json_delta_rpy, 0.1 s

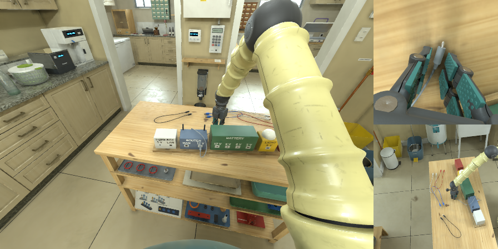R 847 -323 22, 1 -2 -100, -76 -65 0, 25. Base. Camera 135 -12 631, 78 -11 -62, -14 -99 0

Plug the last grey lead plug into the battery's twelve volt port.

{}
